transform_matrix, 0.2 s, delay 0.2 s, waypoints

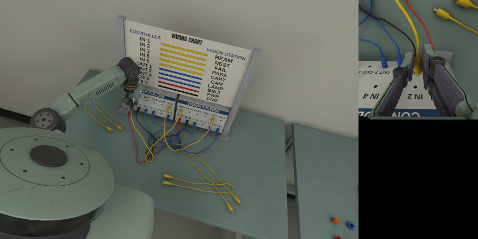R 767 91 138, 11 0 -99, -1 100 0, 12. Base. Camera -32 -233 1041, 66 8 -75, 24 -96 12
matrix: -0.994 -0.013 0.111 0.767 -0.013 1.000 0.000 0.091 -0.111 -0.001 -0.994 0.138; gripper: 0.012
base: 0.000 0.000 0.000

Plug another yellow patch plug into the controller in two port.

matrix: -0.992 0.004 0.123 0.785 0.004 1.000 0.002 0.089 -0.123 0.003 -0.992 0.134; gripper: 0.000
base: 0.000 0.000 0.001
